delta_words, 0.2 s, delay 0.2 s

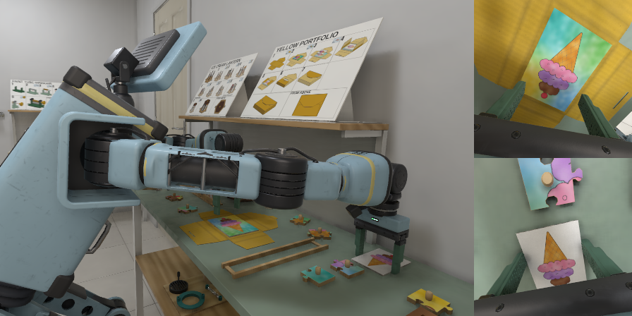R 352 343 659, 0 100 0, -53 0 85, 84. L -24 302 901, 0 100 0, -68 0 -73, 82. Base. Camera 355, 0 15 99, 100 -3 0

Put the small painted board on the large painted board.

R left 3 up 20 near 3 tipaway 0 close 9 L left 10 away 16 ccw 11 close 23 B500500500
